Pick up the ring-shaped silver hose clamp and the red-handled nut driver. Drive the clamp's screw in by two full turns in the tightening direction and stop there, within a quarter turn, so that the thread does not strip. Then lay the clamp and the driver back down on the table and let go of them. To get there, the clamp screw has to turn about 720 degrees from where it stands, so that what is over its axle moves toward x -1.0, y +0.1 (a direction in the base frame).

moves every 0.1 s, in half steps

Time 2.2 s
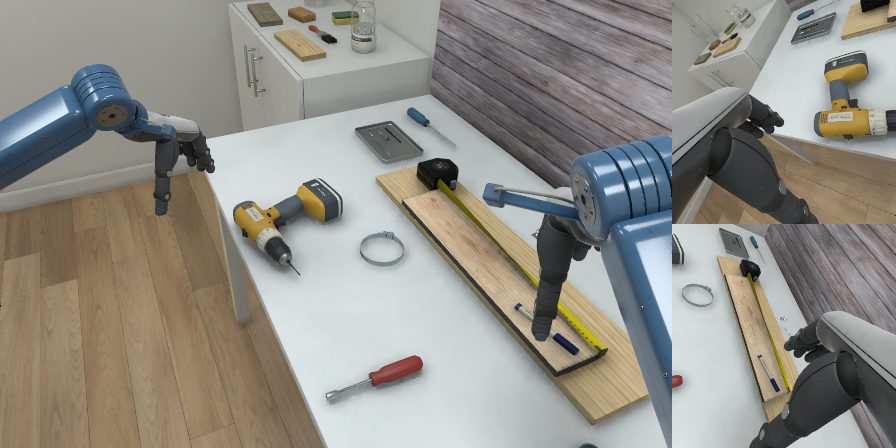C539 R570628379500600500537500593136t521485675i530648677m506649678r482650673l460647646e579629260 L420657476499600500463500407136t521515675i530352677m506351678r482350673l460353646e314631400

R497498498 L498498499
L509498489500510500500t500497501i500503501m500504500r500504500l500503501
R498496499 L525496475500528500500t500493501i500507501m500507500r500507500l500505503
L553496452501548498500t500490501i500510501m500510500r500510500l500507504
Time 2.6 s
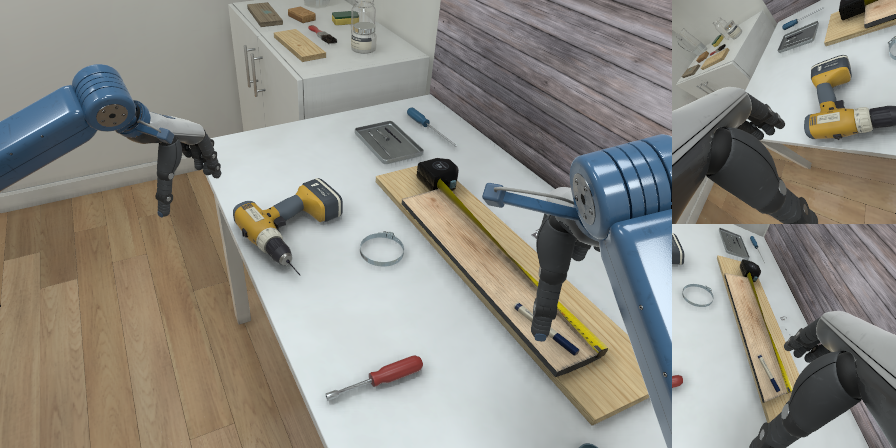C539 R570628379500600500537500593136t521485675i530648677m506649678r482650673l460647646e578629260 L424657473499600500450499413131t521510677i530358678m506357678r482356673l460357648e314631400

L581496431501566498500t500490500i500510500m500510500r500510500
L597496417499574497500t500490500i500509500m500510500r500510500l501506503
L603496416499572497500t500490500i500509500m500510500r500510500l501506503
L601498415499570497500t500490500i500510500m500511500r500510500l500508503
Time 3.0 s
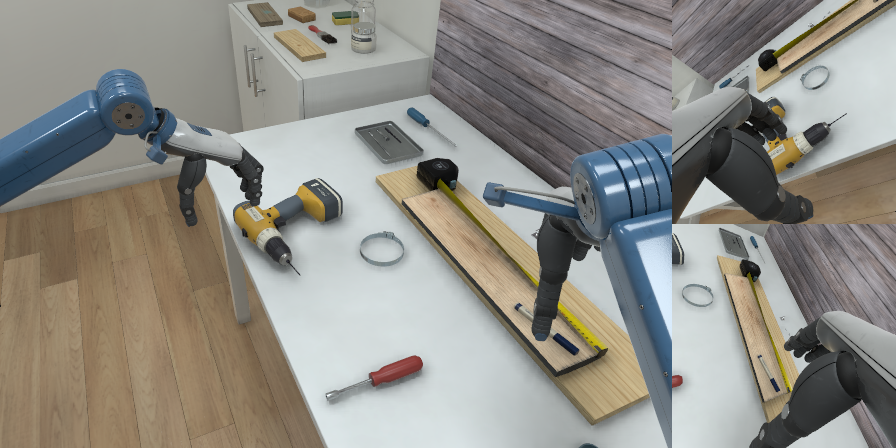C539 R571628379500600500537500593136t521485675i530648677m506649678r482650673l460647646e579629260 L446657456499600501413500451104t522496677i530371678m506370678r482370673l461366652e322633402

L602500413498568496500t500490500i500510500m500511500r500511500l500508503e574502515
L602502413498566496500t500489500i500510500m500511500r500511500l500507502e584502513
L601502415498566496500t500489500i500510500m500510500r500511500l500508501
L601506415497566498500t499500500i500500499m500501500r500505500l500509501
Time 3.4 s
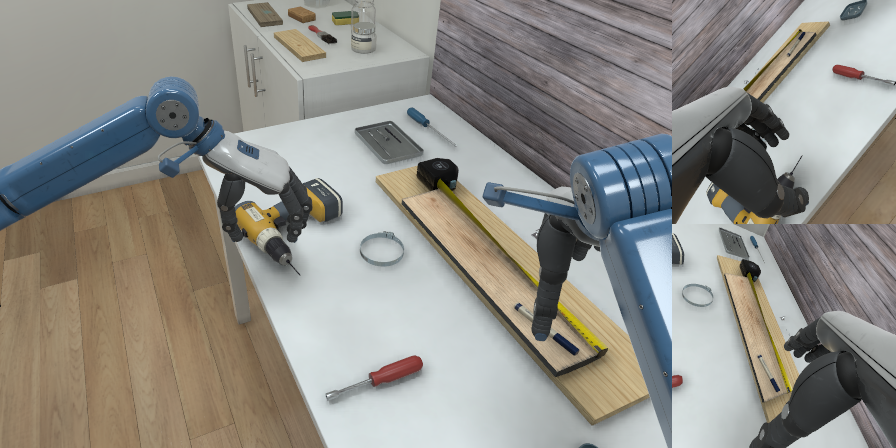C539 R571628379500600500537500593136t521485675i530648677m506649678r482650673l460647646e579629260 L468658437500600500400500500078t521483677i530384678m506384678r482384673l461377655e339633404

L601508415497566498500t500490500i500505500m500503500r500505500l500509500
L602510413497564498500t500501500i500502500r500501500l500501500
L599510414497564498500t500497500i500505500m500505500r500502500l500501500
L599514414498564499500t501492499i500505499l500502500
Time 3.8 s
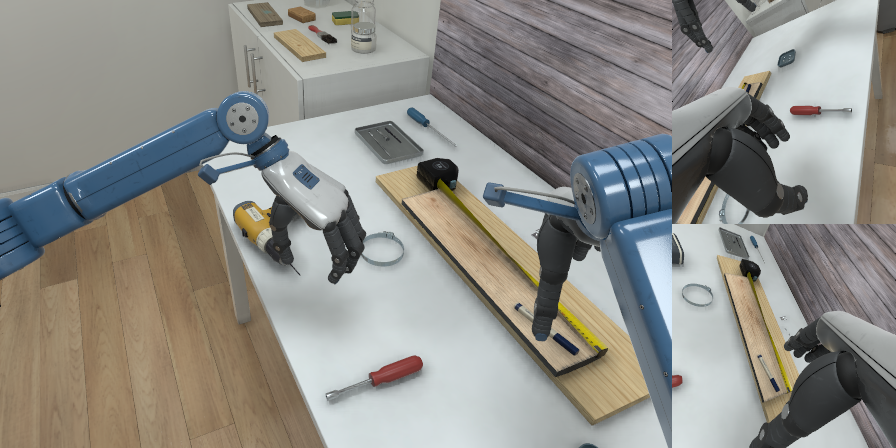C539 R571628379500600500537500593136t521485675i530648677m506649678r482650673l460647646e579629260 L490661419500600497412501548073t521481677i530387678m506387678r482386673l461382655e365633404

L599518414498564499500t502477497i500511499m500505499
L598524415498564499500t500501500i500500501m500501500
L597532417500564500500t499509501i500496501m500499500e652456455
L587542423500562500500e639436452
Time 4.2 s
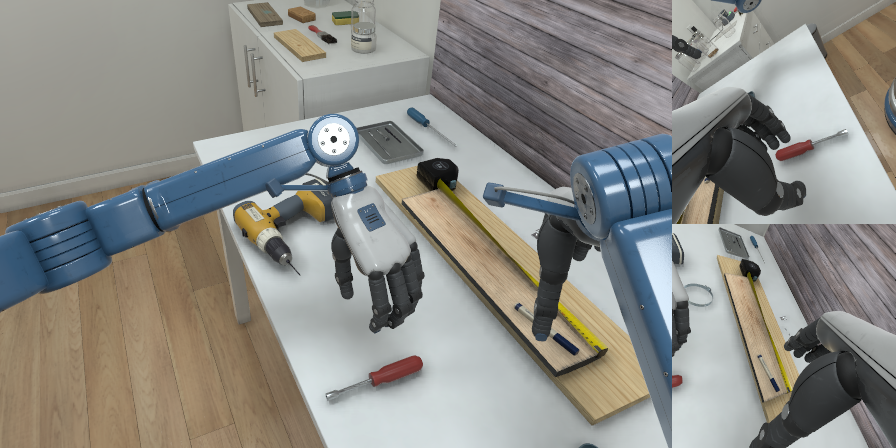C539 R571628379500600500537500593136t521485675i530648677m506649678r482650673l460647646e578629260 L512668400498600496446502584068t521477677i530389678m506388678r482387673l461384655e396628396

L575548437500556500500e633426444
L551550458501536498500t500501500e601450451
L527546476501514498500e553480468
L508534491501502498500e521496484
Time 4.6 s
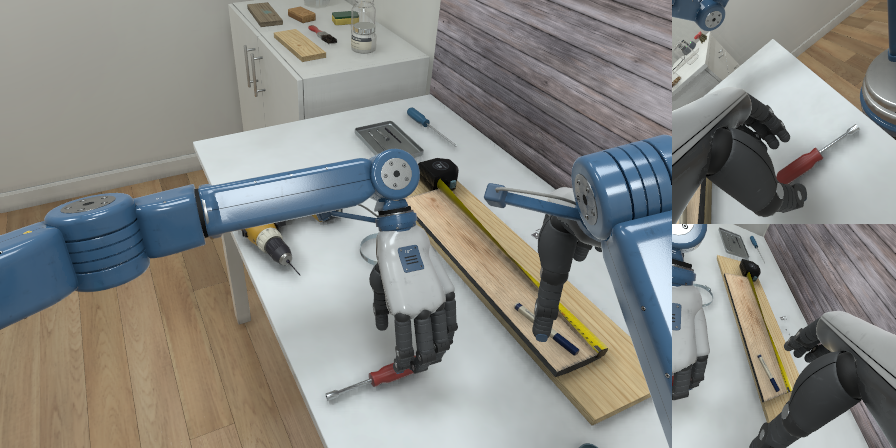C539 R571628379500600500537500593136t521485675i530648677m506649678r482650673l460647646e578629260 L522679392496600496467502595070t521479677i530388678m506388678r482387673l461385655e416617387

hold
L497498498
L497496498
L497498498t500499500i500501500
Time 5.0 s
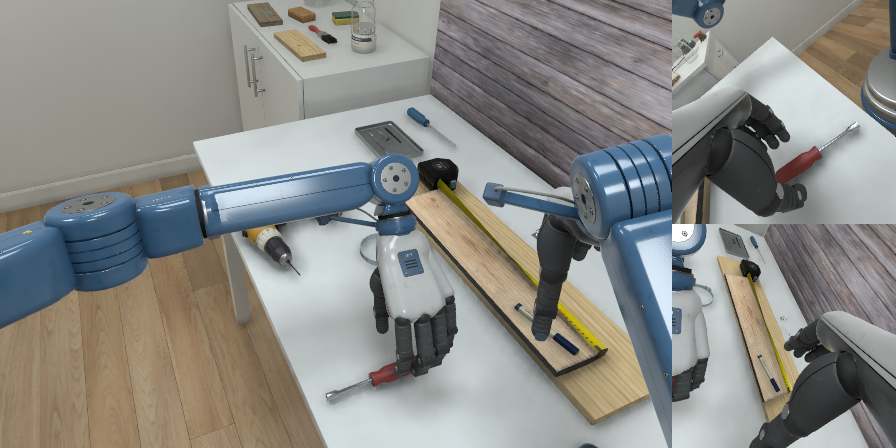C539 R571628379500600500537500593136t521485675i530648677m506649678r482650673l460647646e578629260 L522680392497600497467502594070t521479677i530388678m506388678r482387673l461385655e416617387

L499508493t500496500i500504500m500504500r500504500l500504500
L504526484t500493500i500508500m500507500r500507500l500507500e514500487
L506538481t500490500i500510500m500510500r500510500l500509500e518502485
L507542483501498498500t500496500i500506500m500505500r500505500l500505500
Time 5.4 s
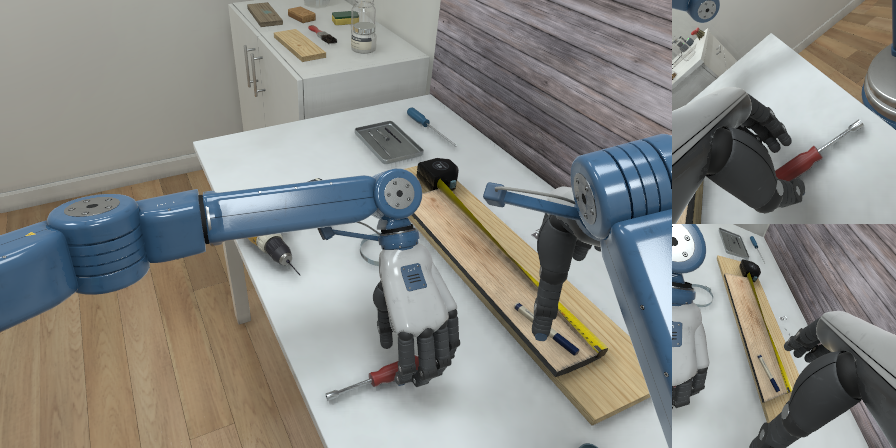C539 R571628379500600500537500593136t521485675i530648677m506649678r482650673l460647646e578629260 L524686390497600497467502594052t521471677i530397678m506396678r482396673l461393655e417618386

R497498498 L505542487t500497500i500504500m500505500r500505500l500505500
L500538491t500501500m500500501
L498528495t501491499i500507499m500502500l500502500
L498522496t500499500i500501500
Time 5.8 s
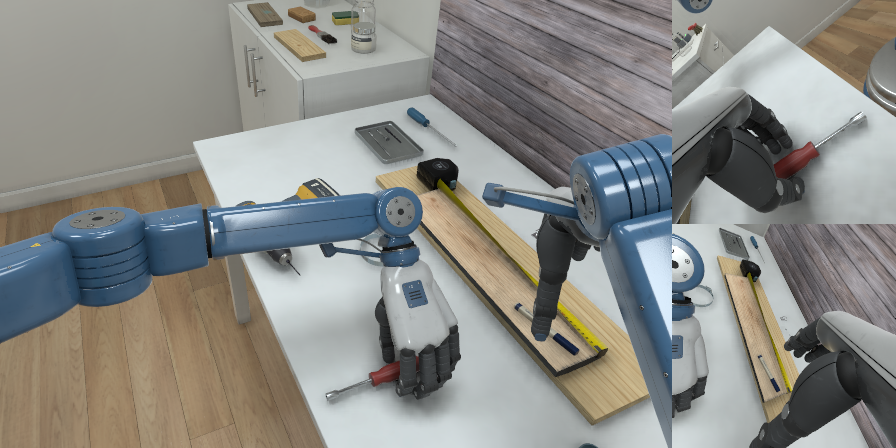C539 R570628379500600500537500593136t521485675i530648677m506649678r482650673l460647646e578629260 L525692389498600498466501594047t522470676i530403678m506399678r482399673l461396655e418622385

L496522495t500496499i500501499m500502499
L496522495t500488498i500503499m500504499
Lt501483497i500506498m500504499
Lt501475495i500509498m500505499
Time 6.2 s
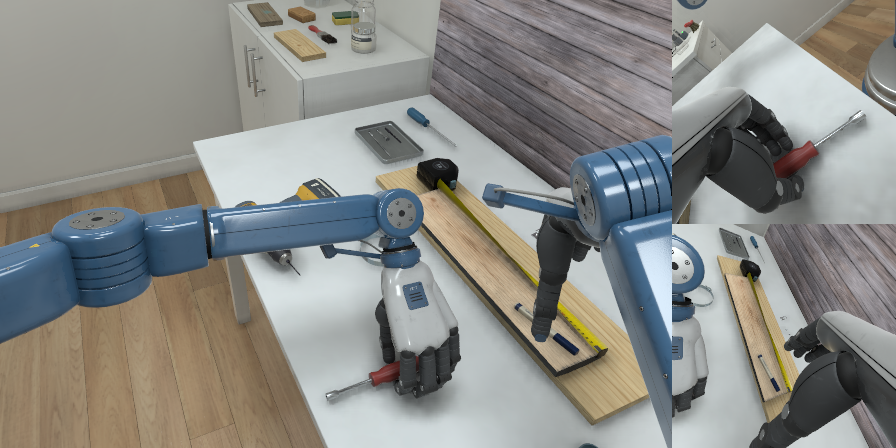C539 R570628379500600500537500593136t521485675i530648677m506649678r482650673l460647646e578629260 L525693389497600499466500594038t522464675i530407676m506403676r482399673l461396655e418622384

Lt501479496i500508499r500505500l500505500
L496512495t502475493i499512497m500506499r500508500l500508500
L495500497t502475492i499513497m500506499
L495496497t503474491i499515496m500507499r500504500
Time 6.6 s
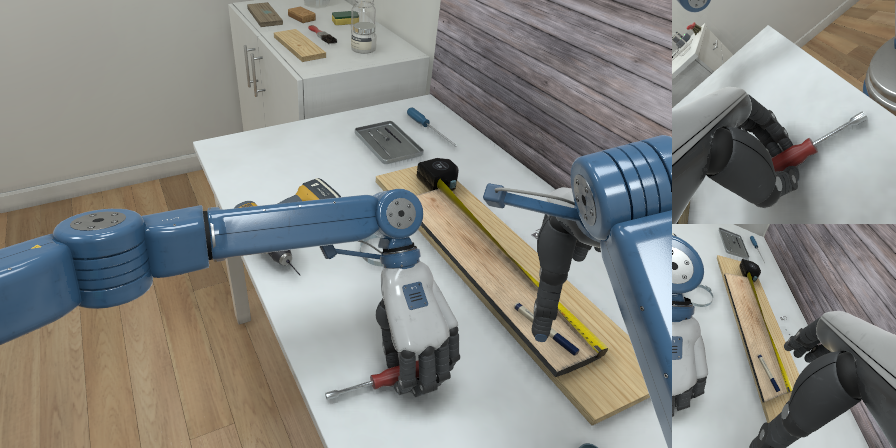C539 R571629379500600500537500593136t521485675i530648677m506649678r482650673l460647646e578629260 L525693388497600498466501594024t522453673i529409676m506407676r482406673l461404655e418622384

Lt503474491i500518495m500507499r500504500l500504500
L495496497t503474491i499519495m500508498r500505500l500504500
L495496497500500500500t503473491i499520495m500508498r500505498l500504500
Lt504471490i499521494m501509498r500506498l500503500
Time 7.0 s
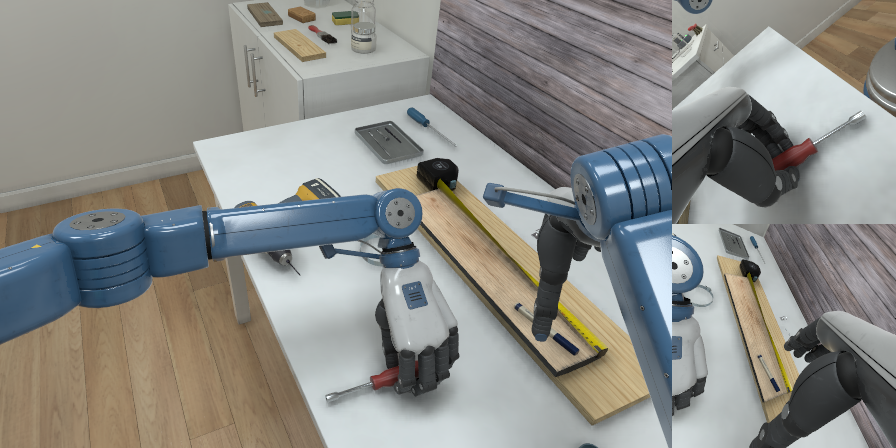C539 R570628379500600500537500593136t521485675i530648677m506649678r482650673l460647646e578629260 L525693388497600497466502594023t522454674i529410678m505409677r482409672l460409655e418622385

R498498499 Lt504470489i500522493l500503500
Lm501509497r501502500
hold
hold
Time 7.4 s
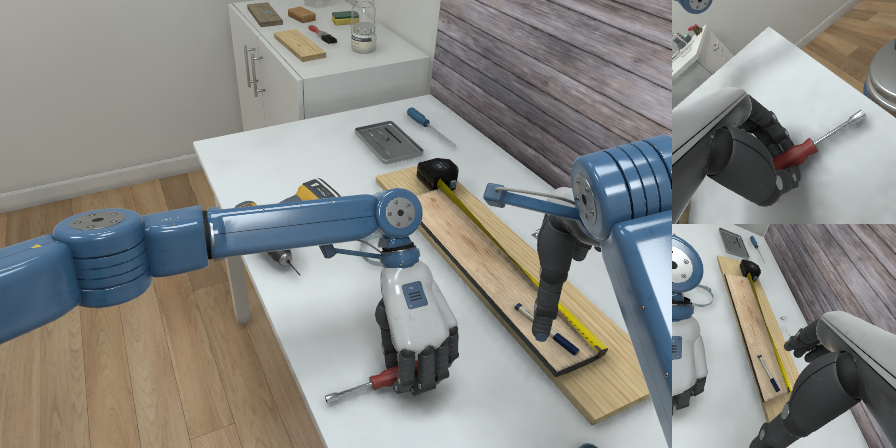C539 R571628379500600500537500593136t521485675i530648677m506649678r482650673l460647646e578629260 L525693388498600497466502594023t523454675i530410678m506410677r483410672l460411655e418622385

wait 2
L497496498
L497490498
L498480499
L498472499
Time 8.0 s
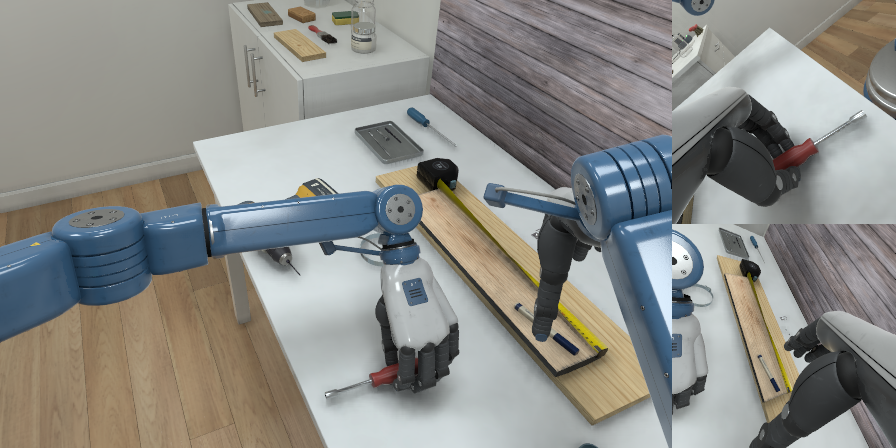C539 R571628379500600500537500593136t521485675i530648677m506649678r482650673l460647646e578629260 L525690388497600497466502594023t523455675i531410678m506410677r483410673l460411655e417622385

R497496498 L497468498
L497474498e511482497
L497484498
hold
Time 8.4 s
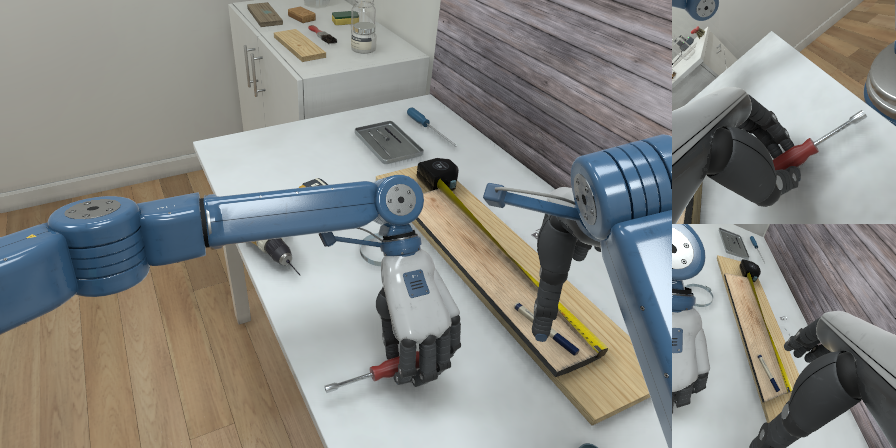C539 R571628379500600500537500593136t521485675i530648677m506649678r482650673l460647646e578629260 L525686388498600497466502594023t523455675i531410678m506410677r483410673l460411655e417619386

hold
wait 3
L495496497
L495494497
hold
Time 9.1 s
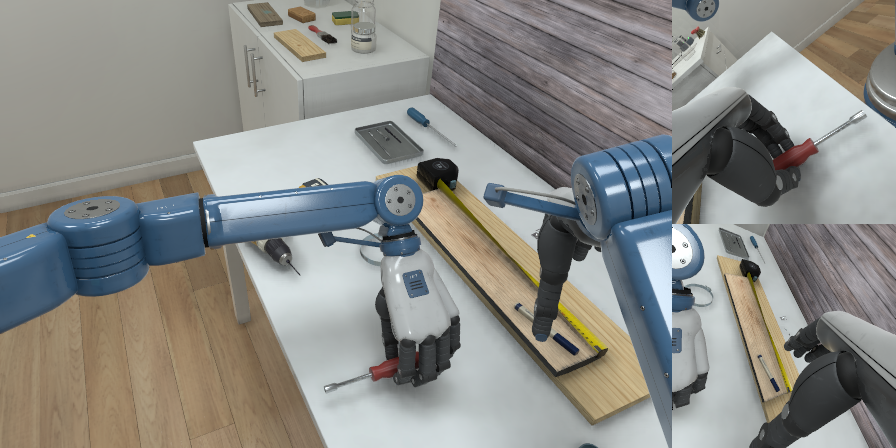C539 R571628379500600500537500593136t521485675i530648677m506649678r482650673l460647646e578629260 L525686388497600497466502594023t523455675i531410678m506410677r483410673l460411655e416619387

L497496498
hold
Rt500501500i500499500m500499500r500499500l500499501 L497494498
Rt500504501i500496501m500495500r500495500l500497502 L494474499497496501500
Rt500507501i500493501m500492500r500492500l500495503 L490446501495490502500e500472509
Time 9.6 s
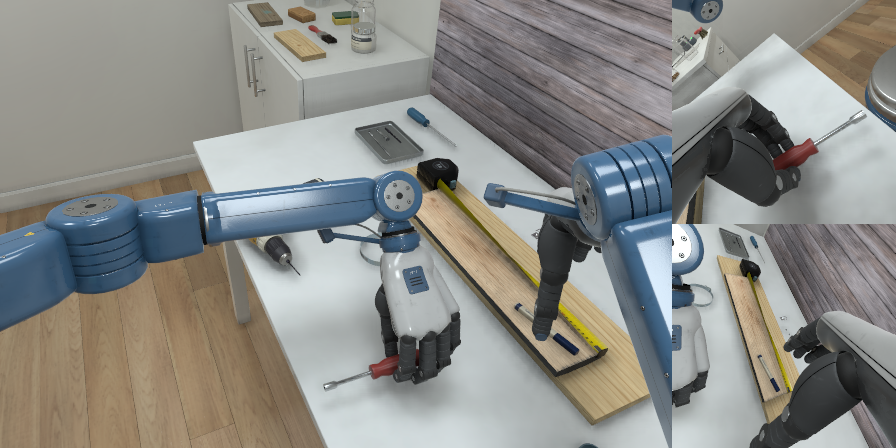C539 R571628379500600500537500593136t521487676i530645678m506646678r482646673l460645647e578629260 L524683388497600496464503593023t523455675i531410678m506410677r483410673l460411655e416618387

Rt500508501i500493501m500490500r500490500l500493504 L480416512483468509500e475458525
Rt500506500i500495500m500495500r500495500l500496502 L468396521471446516500e449470538
Rt500505500i500496500m500495500r500496500l501496502 L456396528461434520500e434494543
R495498502i500499500m500499500l500499500 L450406532456434521500e422508541
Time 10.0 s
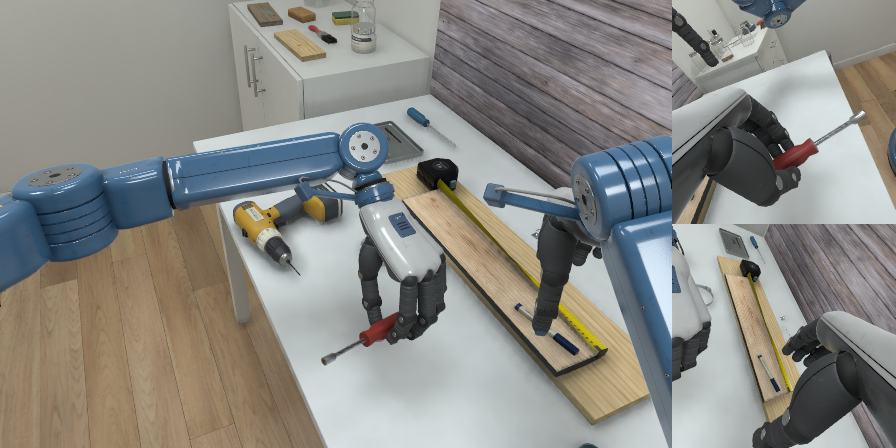C539 R571628379500600500537500593120t522496677i530637678m506637678r482638673l461637651e578629260 L517662391491596472430514570023t523455675i531410678m506410677r483410673l460411655e404612396

R490500513500504500500t500513502i500494501m500495500 L447416532453436522500e414510539
R483506527500510500500t500501500i500499500m500499500 L446422531450436523500e408512537
R472510546500514500500t500497499 L443426532448438523500e405514534
R465514563501516498500t500494499i500502499 L439430535445442524500e400518526
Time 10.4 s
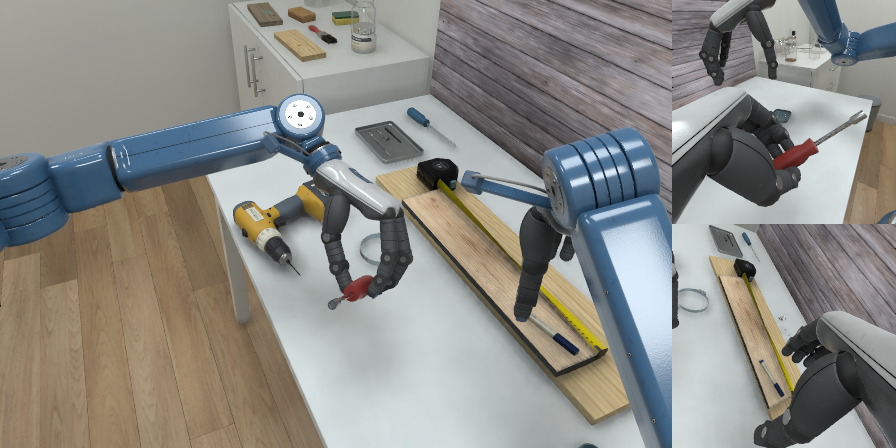C539 R567630387499600501544500590117t521498677i530636678m506636678r482637673l462632653e577631267 L506645396497578437404516525023t523455675i531410678m506410677r483410673l460411655e382613405

R454522582499520497500 L437432534442444522500t502468488r499501500e398520523
R446528596499522497500 L434436532439446523500e387518517
R442532603501522498500 L432440531437450522500e388518510
R444532604501522498500 L433442529437452522500
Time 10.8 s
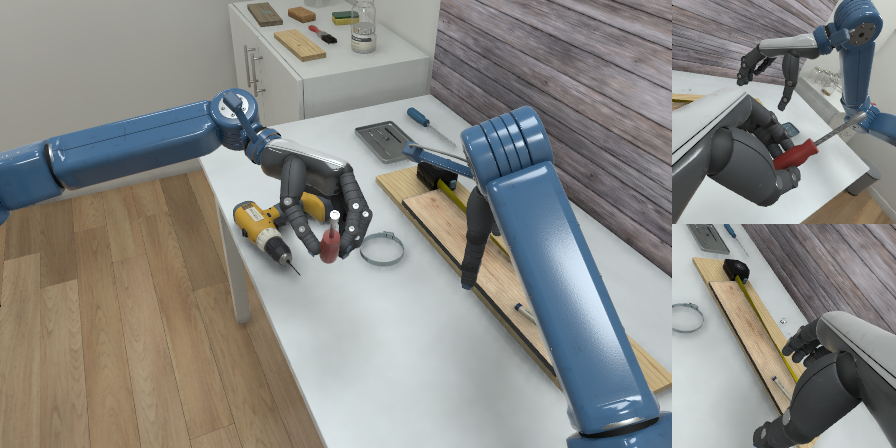C539 R556637408499600500558501581118t521497677i530636678m506636678r482637673l462632653e569635289 L494630402517544412402499481023t523455675i531410678m506410677r482410673l460411655e356616409

R445532602502522497500 L433444524435456521500e393532495
R443534601502522497500 L432444523432458519500e396550485
R443538601502522497500 L432448523430460518500e403560477
R442540603502520497500 L430448522428464517500e406554472
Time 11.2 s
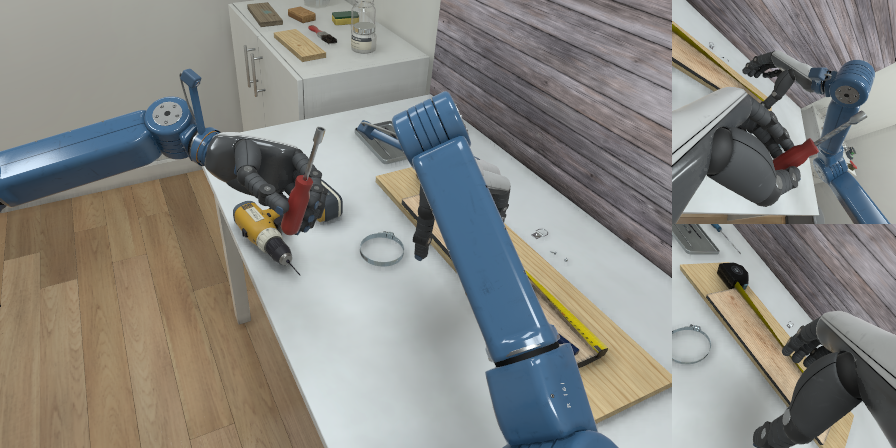C539 R545646430499600499571502570118t521497677i530636678m506636678r482637673l462632653e556637311 L481616408543501410414469459023t523455675i531410678m506410677r482410673l460411655e331624406

R443542601504520498500 L431448521425468515500e409544469
R445544598504522498500 L430448518424470512500e412540464
R448548597504522498500 L431448516425474511500e419540461
R448550597504520498500 L432448514423478510500e423530461
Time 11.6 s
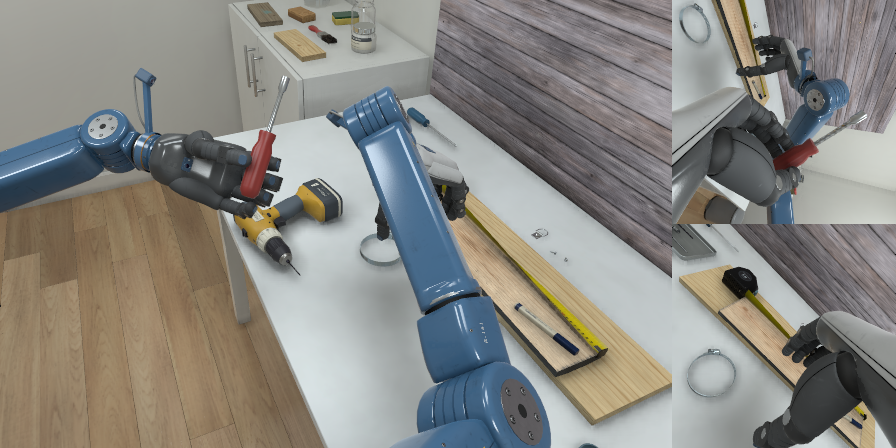C539 R533656452498600498581502558118t521497677i530636678m506636678r482637673l462632653e539636330 L467602413563461433428439467023t523455675i531410678m506410677r482410673l460411655e309631398

R450558593505520496500 L435448514422480509500e430528461
R453562588505520496500 L438448513421482506500e438526460
R459568573504518498500 L444452510427488503500e452528464
R467568559505514496500 L452458507436492500500e465526469
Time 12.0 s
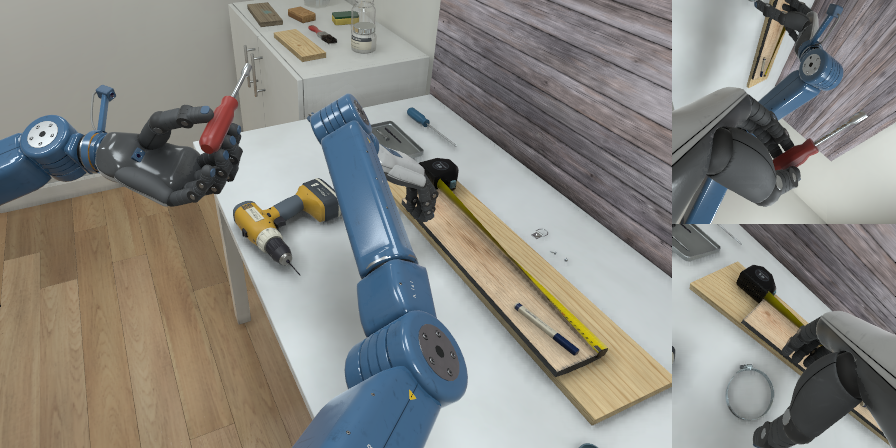C539 R524670470499600498589502546118t521497677i530636678m506636678r482637673l462632653e519633346 L454591419572436473433426498023t523455675i531410678m506410677r482410673l460411655e293635389

R481564538505510496500 L465466505452496500500e475514479
R491550516 L475474504469498498500e486510488
R501528503 L488484500485500498500e500512496
Le509514500
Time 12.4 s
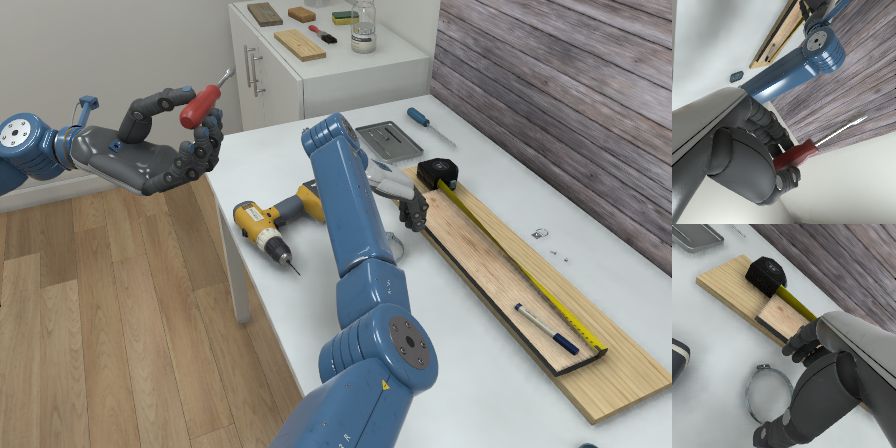C539 R522680475500600499590500544118t521497677i530636678m506636678r482637673l462632653e511634349 L449586421573432489433426512023t523455675i531410678m506410677r482410673l460411655e287635386

hold
Li498522492m500509496r501501500
hold
hold
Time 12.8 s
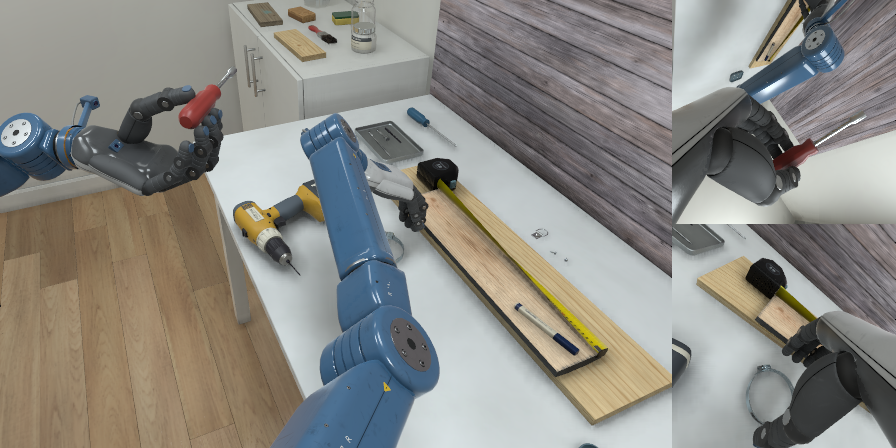C539 R521680475500600500590500544118t521497677i530636678m506636678r482637673l462632653e512634349 L449586421572432489433427512023t522455675i529410677m506410677r483410673l460411655e287636386

hold
R504496493 L507496495
hold
hold
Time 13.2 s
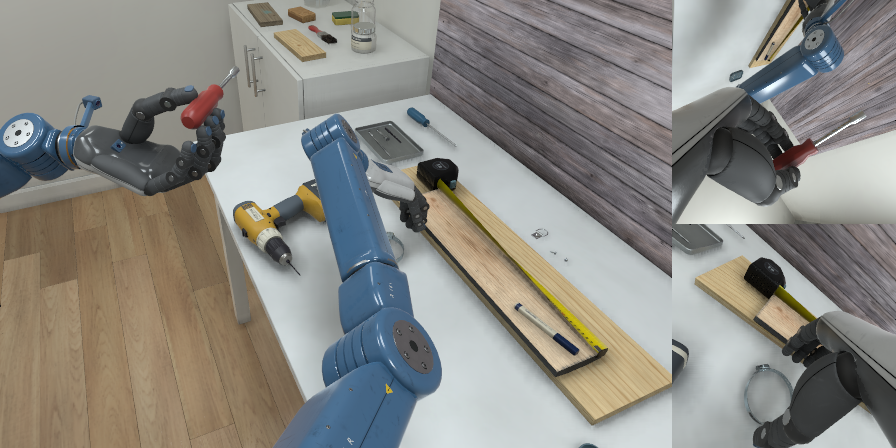C539 R522679474500600500590500544118t521497677i530636678m506636678r482637673l462632653e512635348 L450586421572432488433427512023t522455675i529410677m506410677r483410673l460411655e288636386

hold
R504510493t500502500i500498500m500498500r500498500l499504499
R509526489t500505501i500497501m500499500
R511536488502502501500t500501500i500498500m500499500r500499500 L502498497
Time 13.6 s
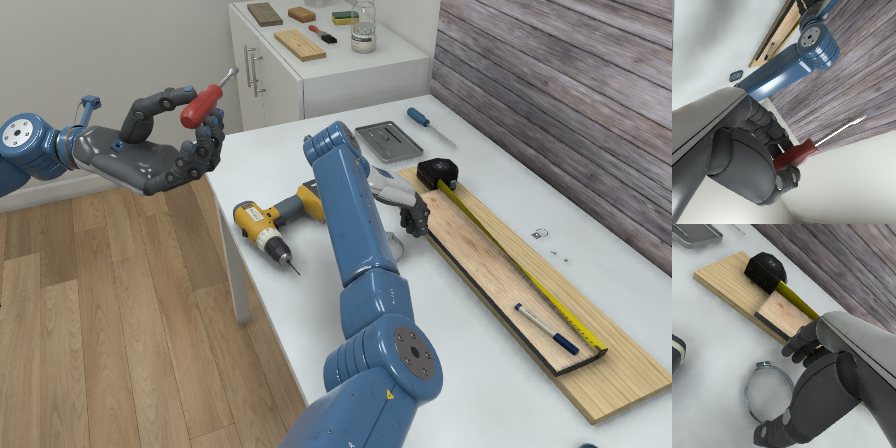C539 R523683473500600500590500544113t522500677i530634678m506635678r482635673l461636652e513637347 L450586421572432488433427512023t522455675i529410677m506410677r483410673l460411655e288636386

R509534492r500499500
R504534493500500500500
R500528496i500501500
R500520496
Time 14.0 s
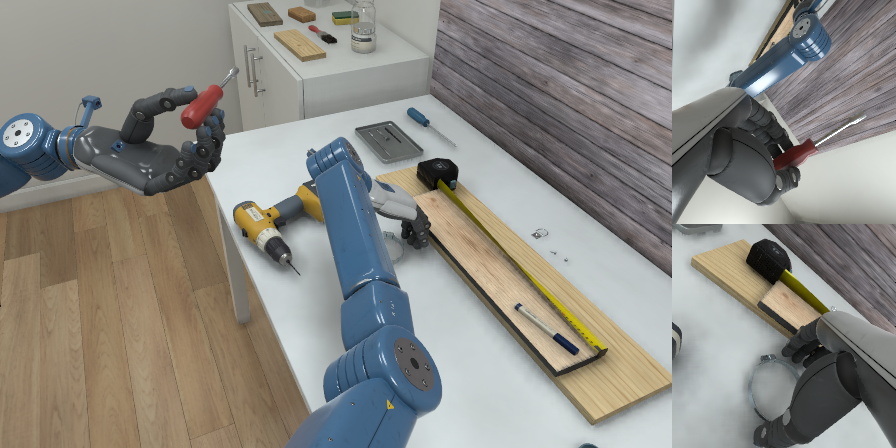C539 R524691473500600500590500543115t521498677i530634678m506635678r482635673l461636651e513640346 L450586421572432488433427512023t522455675i529410677m506410677r483410673l460411655e288636386

R502514497
R502510497
hold
hold
R500502496t500502500i500498500m500498501r500498500l500503499
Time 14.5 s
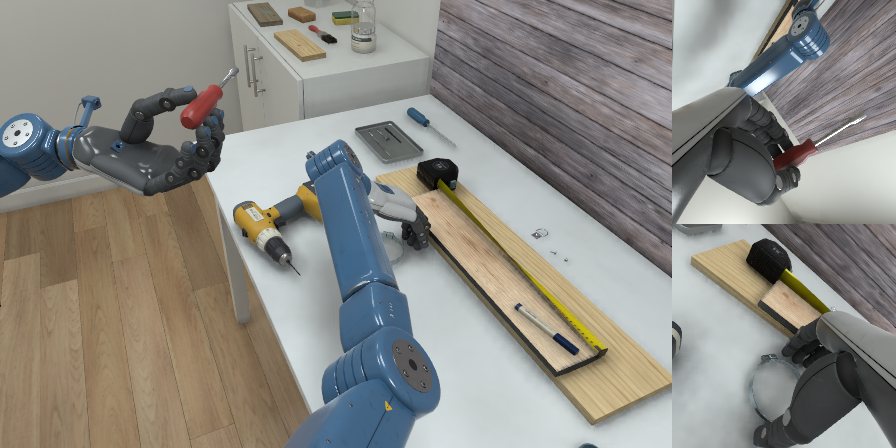C539 R524691473501600500590499543115t521498677i530634678m506634677r482635673l461636651e512641346 L450586420572432488433427512023t522455675i529410677m506410677r483410673l460411655e288636386

R501496494t500505500i500495500m500494501r500495500l500501500
Rt500505500i500495500m500494500r500495500
R502496497t500505500i500495500m500495500r500495500l500497501 Lm500509496r500500501
Rt500504500i500495500m500495500r500495500l500496502
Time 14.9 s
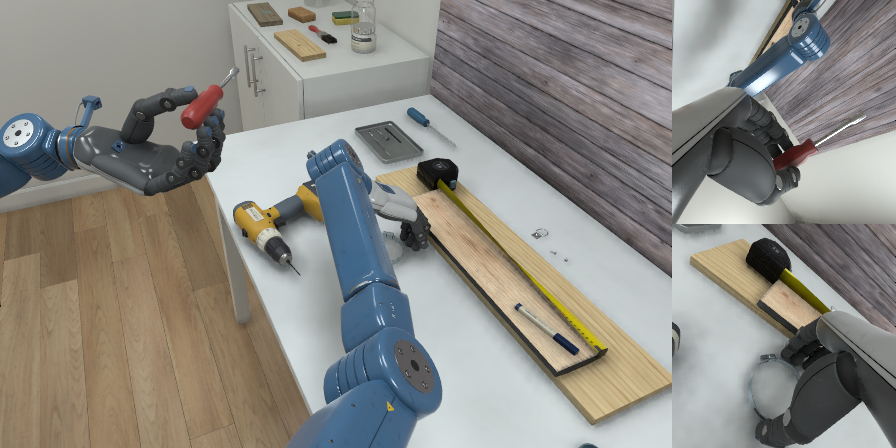C539 R524691472501600500590499543102t522505677i530628678m506628678r482628673l461633653e513641346 L450586421572432488433427512023t522455675i529410677m506410677r483409674l460411655e288636386

Rt500504500i500495500m500495500r500495500l500495502
Rt500504500i500495500m500495500r500495500l500495502 Lr500503500
Rt500504500i500495500m500495500r500495500l500497501
Rt500499500i500499500m500495500r500495500l500497501
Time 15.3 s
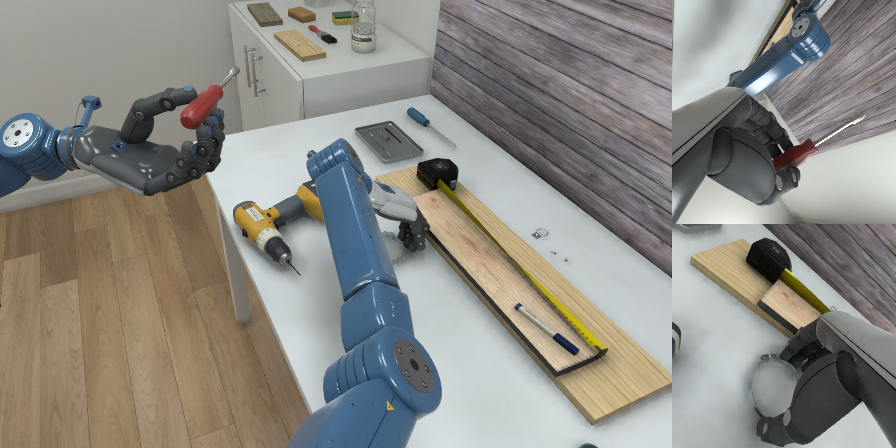C539 R524691472500600500590500543094t522507677i530623678m506623678r483622673l461627655e513641346 L450586421572432488433427512023t522455675i529410677m505410676r483410674l460411655e288636386

Rt500507500i500497500m500499500r500496500l500495500
R500496496t501523499i500489500m500496499l500495500
R500492496t502538496i500482499m500492499l499498499
R501486498t502540496i499479499m500489499
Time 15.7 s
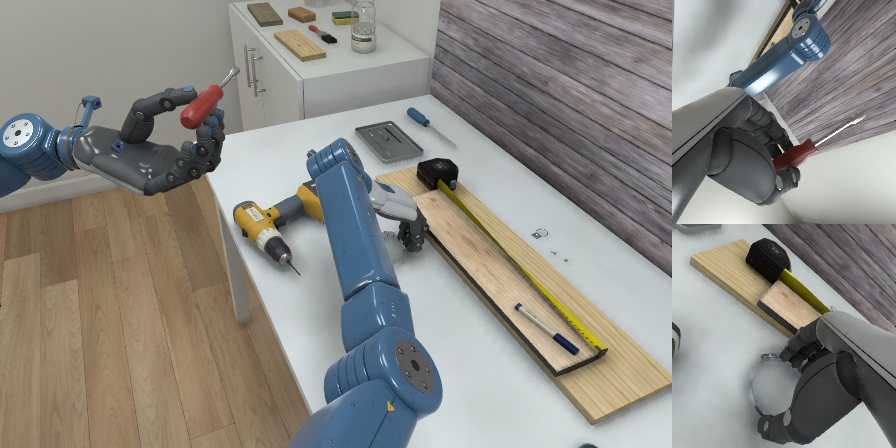C539 R524690472500600500590500543091t522511676i530623678m506623678r483619673l461619657e513641346 L450586421572432488433427512023t522455675i529410677m505410676r483410674l460411655e288636386

R501478498t502540494i499475498m500486498r500499500l499501498
R499472497t502540495m500485498r500497500l500498499
R500468496
R501478498
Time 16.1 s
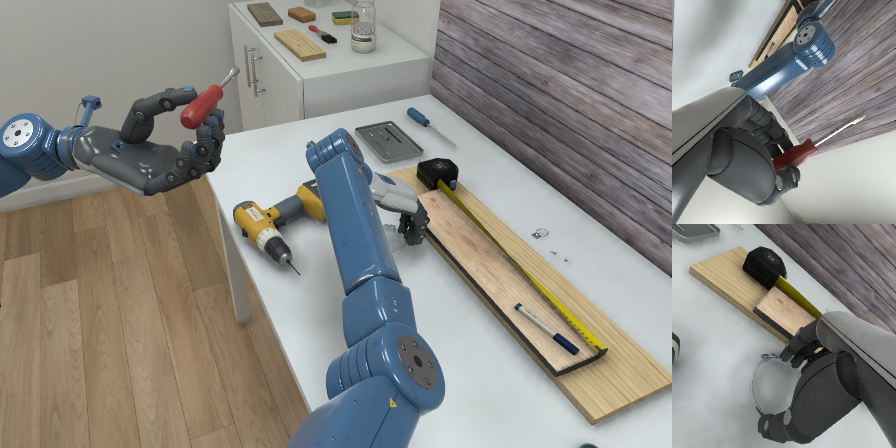C539 R524685472500600500590500543090t521511677i530623678m505623678r483616673l461618655e513639346 L450586421572432488433427512023t522455675i529410677m505410676r483410674l460411655e288636386

R501490498
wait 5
R499496497
hold
hold
hold
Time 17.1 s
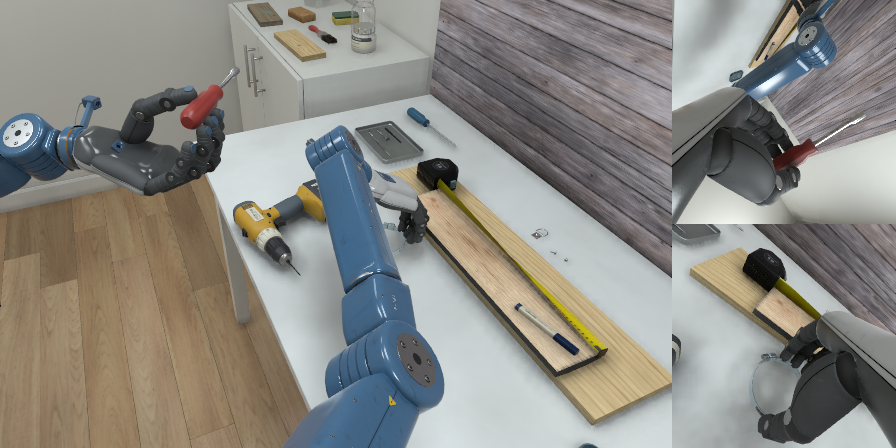C539 R524684473500600500590500543090t521511677i530623678m505623678r483616673l461618655e513638346 L450586421572432488433427512023t522455675i529410677m505410676r483410674l460411655e288636386

R500472496499498502500 L513498493499500497500
R495444497498496508500e503466511 L525498489498500492500
R483416497493482528500 L539500483498500487500
R469406498488464550500 L549502482497500485500
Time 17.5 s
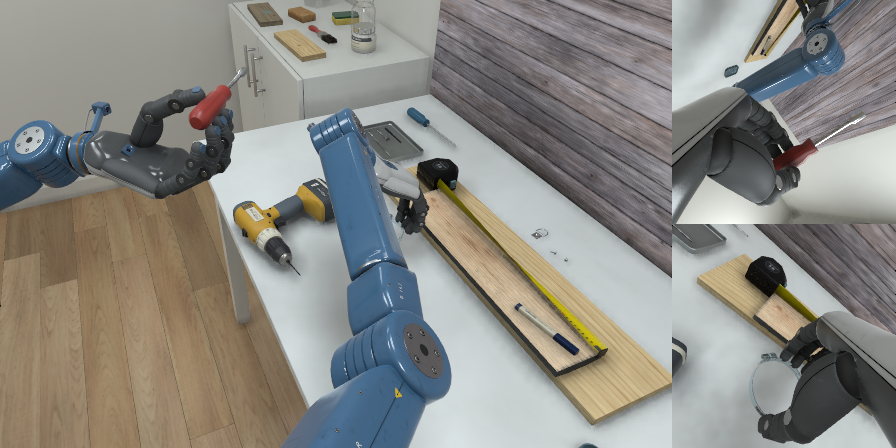C539 R521674472491600497587509548090t521511677i530623678m505623678r483616673l461618655e515633347 L455586419569428489429430513023t522455675i529410677m505410676r483410674l460411655e293641387

R462404499493454561500 L555502480497500485500
R455412498500452564500 L554502482497500485500
R456418496508452562500 L553500484496498486500
R456418496517452563500 L553500484496498486500
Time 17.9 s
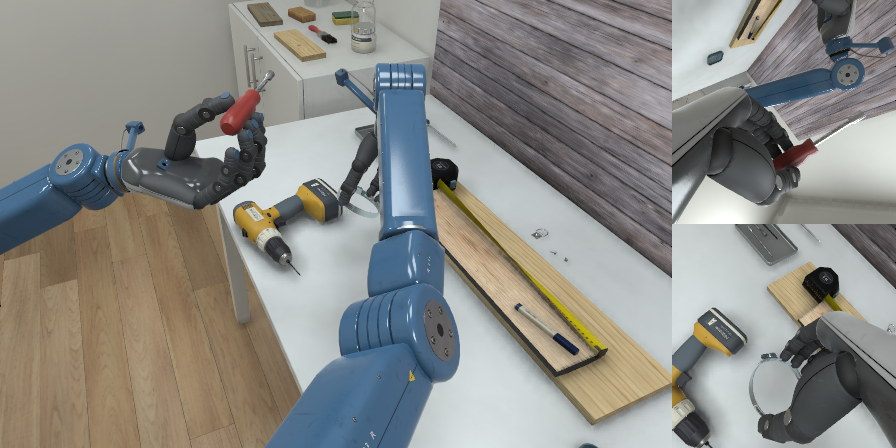C539 R510655472452586484552542574090t521511677i530623678m505623678r483616673l461618655e517623350 L466586416560421491422439514023t522455675i529410677m505410676r483410674l460411655e307653387

R462420494527454561500 L553500484496500486500
R468420496537458560500 L554502485496500486500
R475422495543464559500 L554500487496500486500
R482422492548470557500 L553500488496500486500
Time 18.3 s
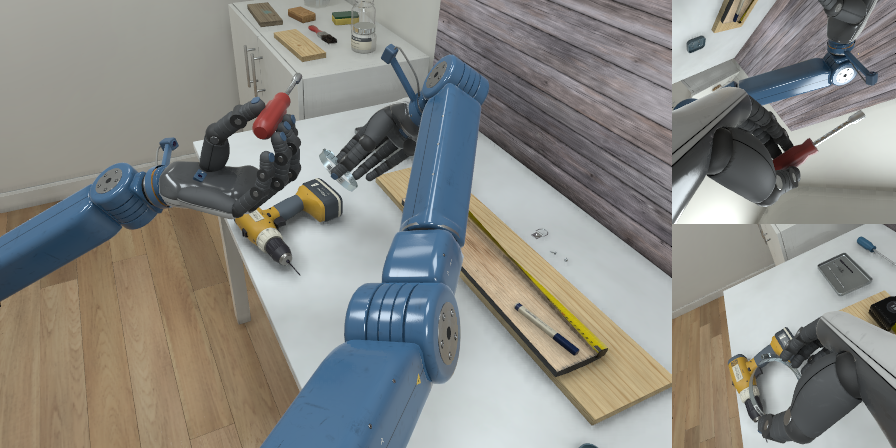C539 R501637471425563482505534594090t521511677i530623678m505623678r483616673l461618655e518620350 L477587414551414493416448515023t522455675i529410677m505410676r483410674l460411655e324665385

R490424490554476556500 L554500489496500486500
R497426489556482555500 L555500492496498486500
R505428487559490554500 L554500494498498487500
R511432485562498553500 L552500497497500489500
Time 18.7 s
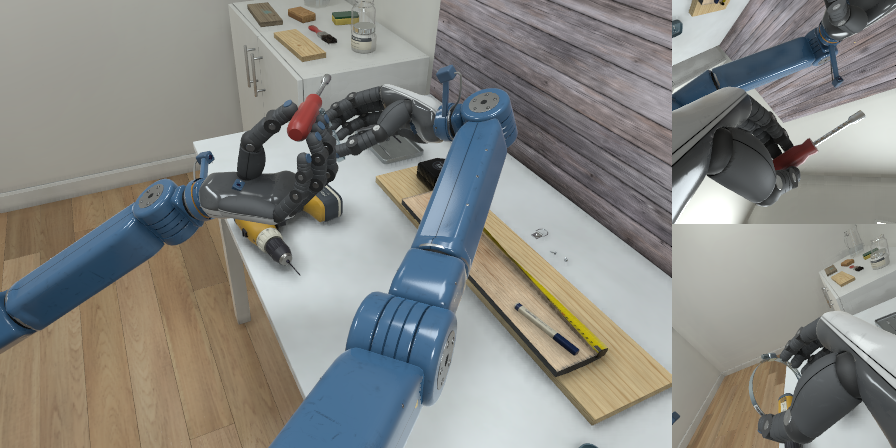C539 R499619470407537490485489598090t521511677i530623678m505623678r483616673l461618655e517627348 L489587413542409494411458516023t522455675i529410677m505410676r483410674l460411655e343675380

R520438481562504553500 L552500502495500488500t501469488i500523492m501508497r499503499e587528471
R527446481562510553500 L552498506496500486500e588526470
R533454478560518552500 L550500512495500488500
R537464475557524550500e455558495 L544500520497498489500
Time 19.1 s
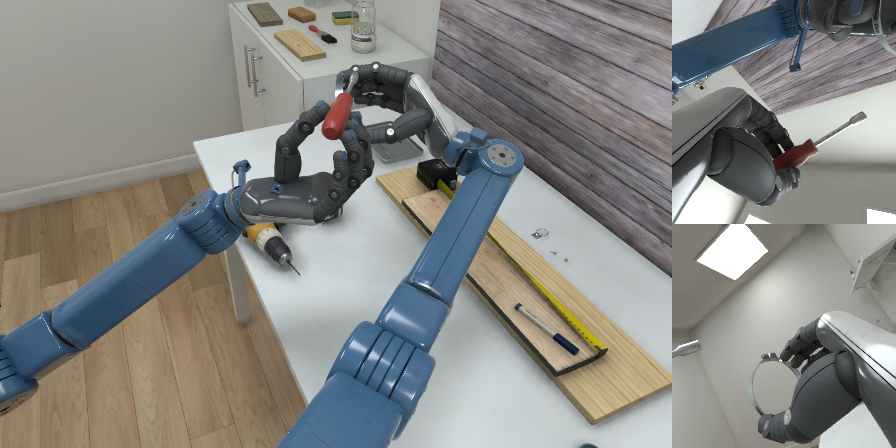C539 R505605467400502507504443582090t521511677i530623678m505623678r483616673l461618655e510641347 L500587415533406496407467517023t522455675i530411677m506410676r481410674l460411655e362681374

R537474475548526545500e462552490 L532498525498498492500
R532484477538524538500e472540489 L520498525
R522490478525518528500e484532488 L512496520
R511492481514510520500e490524490 L505496516
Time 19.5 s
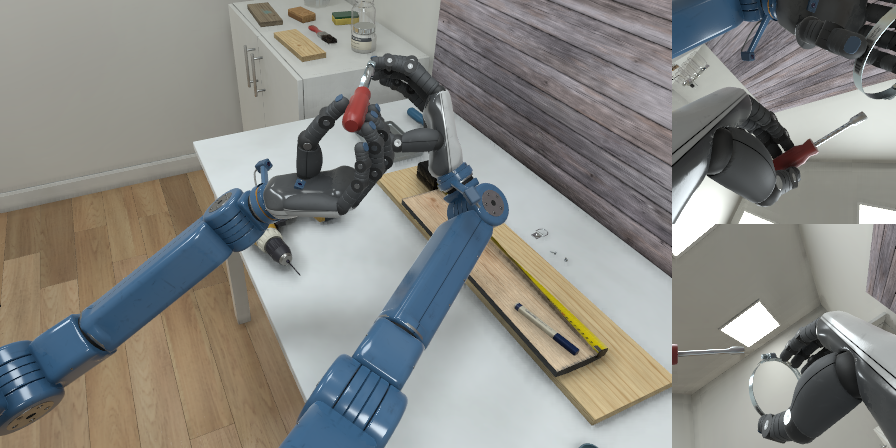C539 R513599463406473521534426558090t521511677i530623678m505623678r483616673l461618655e503653343 L506587420529404497406471517023t522455675i530411677m506410676r481410674l460411655e372680372

R503494486507504511500e498510496
L496496502
hold
hold
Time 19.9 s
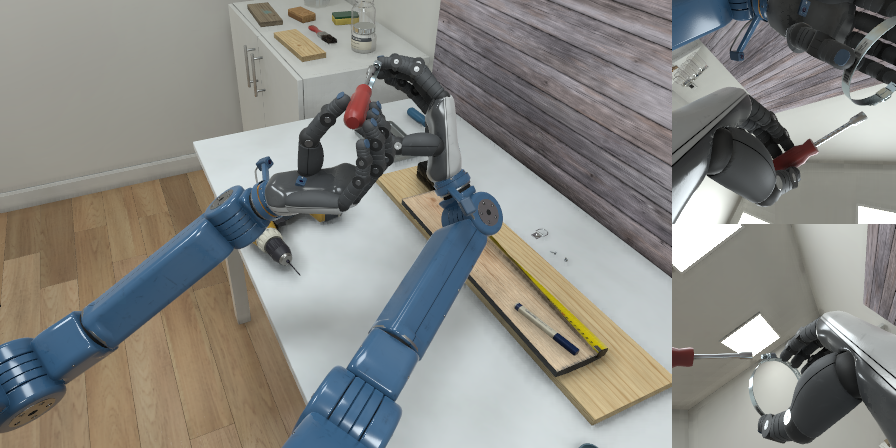C539 R514598462408468522539426555090t521511677i530623678m505623678r483616673l461618655e501656342 L506587421530405497406470517023t522455675i530411677m506410676r481410674l460411655e372680373

hold
hold
R495498497 L497496498
R492496498 L494496499
R494496499
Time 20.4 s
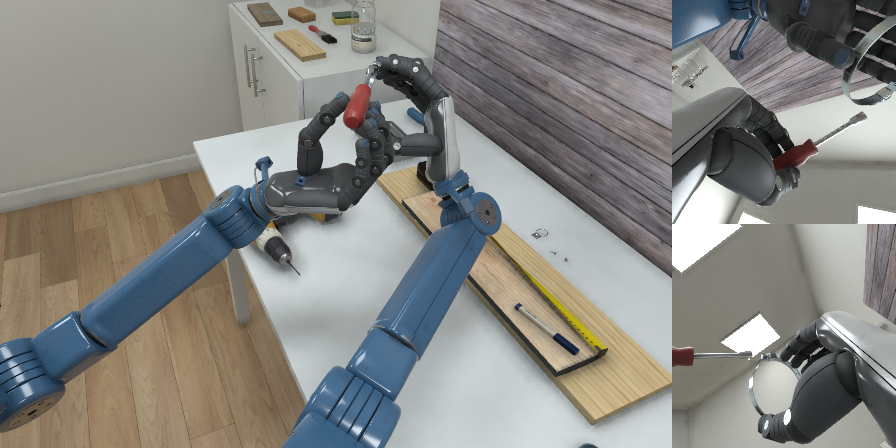C539 R514598462408467522539426555090t521511677i530623678m505623678r483616673l461618655e501656342 L505587421530405497406470517023t522455675i530411677m506410676r481410674l460411655e371680373

hold
hold
L498498499
L498500503498504499500
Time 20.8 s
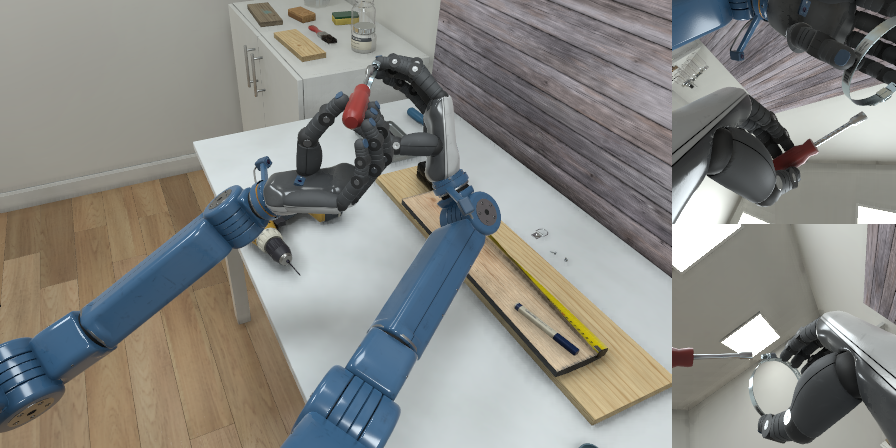C539 R514598462408468522539426555090t521511677i530623678m505623678r483616673l461618655e501656342 L505587422530405497406470517023t522455675i530411677m506410676r481410674l460411655e371680373

L497504510496506500500
L498502512
L499500511500502500500
hold
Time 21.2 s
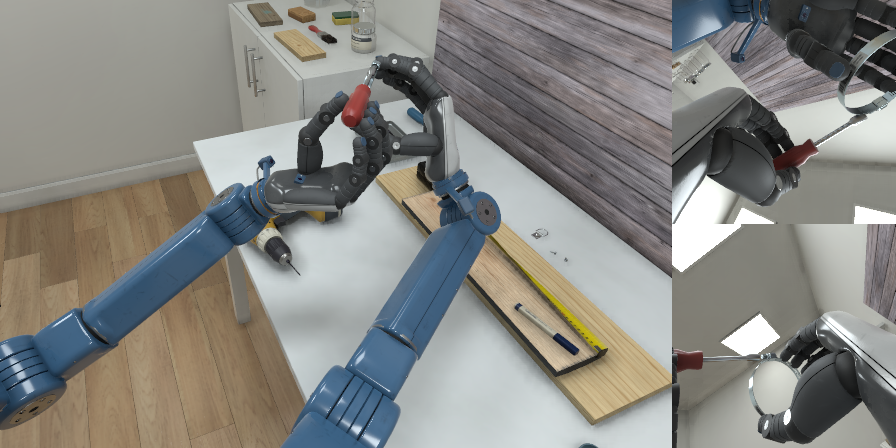C539 R514598462408468522539426555090t521511677i530623678m505623678r483616673l461618655e501656342 L505588424530405498407471520023t522455675i530411677m506410676r481410674l460411655e372679373

hold
hold
L500496500
L502496505
L502496508
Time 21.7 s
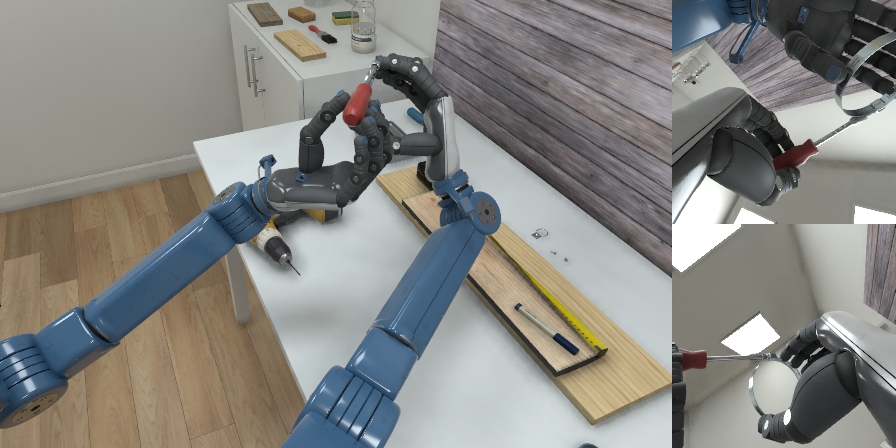C539 R514598462408468522539426555090t521511677i530623678m505623678r483616673l461618655e501656342 L506588426530405498407471520023t522455675i530411677m506410676r481410674l460411655e373679374

L500498509t502468488m500507498r501504499
L500498509
L500496509
L499496506
